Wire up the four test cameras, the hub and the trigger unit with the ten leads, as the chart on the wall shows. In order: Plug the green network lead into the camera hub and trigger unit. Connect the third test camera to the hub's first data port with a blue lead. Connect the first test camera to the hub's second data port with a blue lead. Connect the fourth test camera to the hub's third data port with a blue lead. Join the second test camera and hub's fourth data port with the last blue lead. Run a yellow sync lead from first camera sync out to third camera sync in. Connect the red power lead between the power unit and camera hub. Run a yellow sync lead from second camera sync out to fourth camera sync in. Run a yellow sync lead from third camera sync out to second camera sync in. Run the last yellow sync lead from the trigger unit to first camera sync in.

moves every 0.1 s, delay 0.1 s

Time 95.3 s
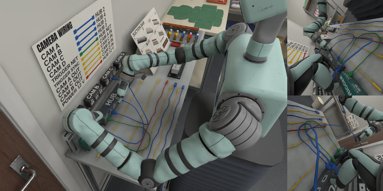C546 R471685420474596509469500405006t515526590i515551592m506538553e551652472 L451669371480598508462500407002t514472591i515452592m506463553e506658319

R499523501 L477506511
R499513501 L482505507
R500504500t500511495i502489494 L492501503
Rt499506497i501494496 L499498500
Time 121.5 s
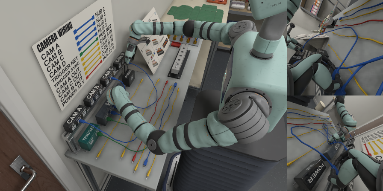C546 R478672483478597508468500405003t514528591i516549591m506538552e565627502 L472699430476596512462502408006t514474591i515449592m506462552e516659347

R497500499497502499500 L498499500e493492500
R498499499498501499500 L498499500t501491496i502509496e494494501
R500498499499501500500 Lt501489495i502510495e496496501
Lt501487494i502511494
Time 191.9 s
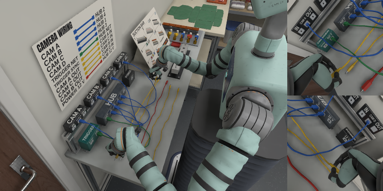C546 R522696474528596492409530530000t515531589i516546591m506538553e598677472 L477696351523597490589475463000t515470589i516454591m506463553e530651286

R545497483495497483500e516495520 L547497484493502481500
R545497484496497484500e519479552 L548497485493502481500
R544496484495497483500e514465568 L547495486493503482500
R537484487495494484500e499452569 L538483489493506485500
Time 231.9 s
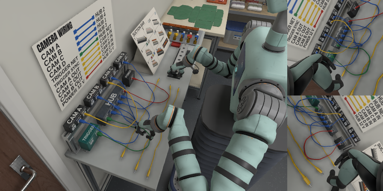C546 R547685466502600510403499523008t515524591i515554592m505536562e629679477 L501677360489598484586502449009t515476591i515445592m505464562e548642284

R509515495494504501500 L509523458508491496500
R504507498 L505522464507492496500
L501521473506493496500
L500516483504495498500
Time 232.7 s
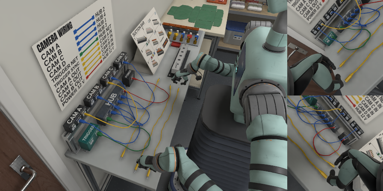C546 R552693462500600500405500530008t515524591i515554592m505536562e639679476 L505693337500600500594500465009t515476591i515445592m505464562e570633271

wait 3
L500499501
hold
L500498501
hold
hold
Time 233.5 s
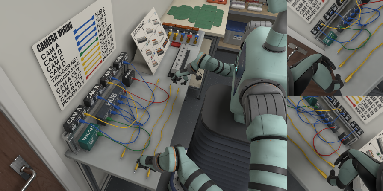C546 R552693462500600500405500530008t515524591i515554592m505536562e639679476 L505693337500600500594500465009t515476591i515445592m505464562e570633271

R501505501 L502504501500499500500
R501512501 L503511502
R501520501 L504519503500498500500
R501525501 L504525504500497500500
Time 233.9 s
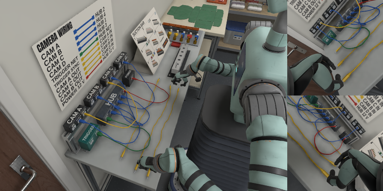C546 R552696462500600500405500530008t515524591i515554592m505536562e640678477 L505696337500600500594500466009t515476591i515445592m505464562e571636272

R501524501 L504524503
R501519501 L502519501
R501513500 L501513500
R501508500 L501508501
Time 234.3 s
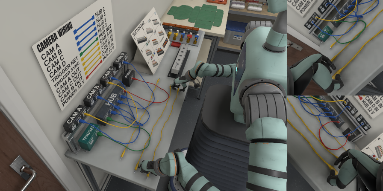C546 R552707463500600500405500530008t515524591i515554592m505536562e643677479 L506707338500600500595500469009t515476591i515445592m505464562e574644275

R501504500 L500503501
hold
Lt500501500
R500501501t500502500i500498501 Lt500498500i500502501
Rt500505500i500496501 Lt500495500i500504501
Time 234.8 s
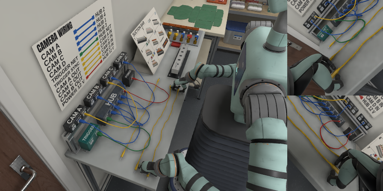C546 R552708462500600500405500530008t515525590i515554591m505536562e644677479 L506708338500600500595500469008t515476590i515446591m505464562e575646276

Li500504501
Ri500496501 Li500504501
Ri500496501 Li500504501
Ri500496501 Li500504501
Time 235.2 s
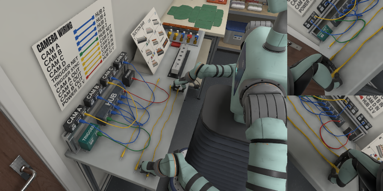C546 R552708463500600500405500530001t515529590i515550591m505536562e644677479 L506708338500600500595500469002t515471590i515450591m505464562e575646276

Rt501504497i501495497m500500499 Lt500499499i500503499
R501499500t502512493i503489493m500500497 L501499499t501491495i502509495m500500498
R501497500t503517489i504485489 L501497499t502484490i503515490m500500497
R500492501t502516490m500500497 L501492500t502483489i503515489
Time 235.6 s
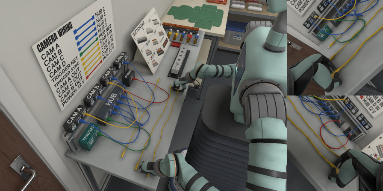C546 R552708462500600500405500530000t515531589i516547590m506536560e644677479 L506708338500600500595500469000t515470589i516453591m505464561e575645276

R500487501t502517491i504484490m500500497e497500502 L501488501t503482490i503517489m500500497
R501481500e496500501 L501481501
R501477500m500500497 L501477501m500500497
R500480500t502516490 L500479501i503517488
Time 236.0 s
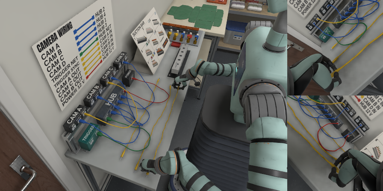C546 R552702462500600500405500530000t515532589i516547591m506536557e643677479 L506702338500600500595500469000t514469589i516453591m505464558e574643275

R500486500 L500485501
R500492500i504483488m500500498 L501491501m500500498
hold
R501498501
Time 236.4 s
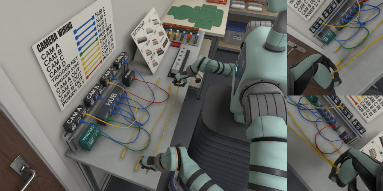C546 R552697462500600500405500530000t515532589i516547591m506537554e641678477 L506697338500600500595500469000t514469589i516453591m505464555e573639273

Rm500501499 Lm500499498
hold
R500499500500499500500 L500498501
R499496500500496500500 L501495503500503500500
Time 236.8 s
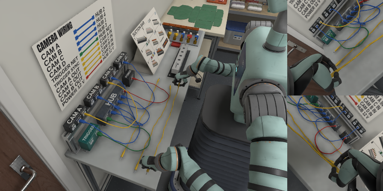C546 R552697462500600500404500530000t515532589i516547591m506537553e641678477 L507697338500600500595500469000t514469589i516453591m505463553e573639273

R499491499500492499500 L502491506499507499500
R498487499501487497500 L502487510498510499500
R497485499501484497500 L502485513498513499500
R497485499501483497500 L502484514498514498500
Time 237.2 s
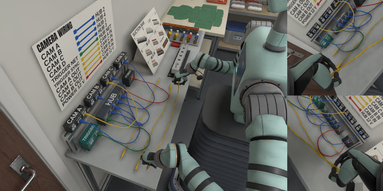C546 R552694462502600501402502518000t515532589i516547591m506537553e638677481 L507694341501600498592498460000t514469589i516453591m505463553e569635272

R497485499501483496500 L502484514498514498500
R497484499501484496500 L503483514498514498500
R497484498501483497500 L503483514498514498500
R497484498501483497500 L503484514498514498500
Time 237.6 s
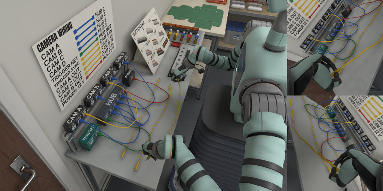C546 R550687461507600505401508489000t515532589i516547591m506537553e630675488 L508686347503600494579494439000t514469589i516453591m505463553e561627272

R498484499501484496500 L503484514498514499500
R497484499501483496500 L503484514497515499500
R496484498501483496500 L503484516497515498500
R496485499501484496500 L503484518498516498500t504483490i504517487
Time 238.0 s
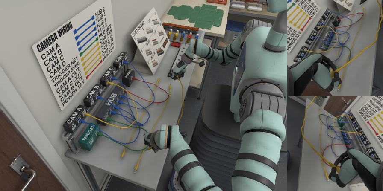C546 R548680460511599509408514464000t515532589i516547591m506537553e621670496 L509680353503599488563489423000t514469589i516453591m505463553e553622274

R495486499501484497500 L502485518498517498500
R495487499500484497500e479488510 L502486519497517498500
R495487500500484497500e480489508 L502487521497516498500
R494488500501485497500 L502488521497516498500
